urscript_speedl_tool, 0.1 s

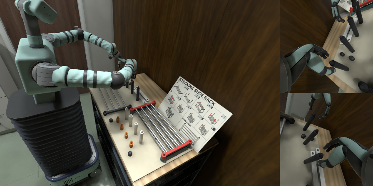R -13 629 1020, 0 100 0, 29 -1 96, 40, tips 13 13 104, 20 65 106, 5 65 105. L -110 627 1196, 0 100 0, -100 0 3, 40, tips 13 -13 104, 20 -65 106, 5 -66 105. Base. Camera 783, 4 60 80, 100 -7 0

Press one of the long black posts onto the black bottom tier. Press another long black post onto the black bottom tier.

speedl(in_tool([0.001, -0.001, 0.143, 0.00, 0.00, 0.00]), a=5) # right
rq_move(127) # right
set_thumb([0.000, 0.000, 0.000]) # right
set_index([0.000, 0.000, 0.000]) # right
set_middle([0.000, 0.000, 0.000]) # right
speedl(in_tool([0.001, -0.004, 0.138, 0.00, 0.00, 0.00]), a=5) # left
rq_move(127) # left
set_thumb([0.000, 0.000, 0.000]) # left
set_index([0.000, 0.000, 0.000]) # left
set_middle([0.000, 0.000, 0.000]) # left
set_base([0.000, 0.000, 0.00])
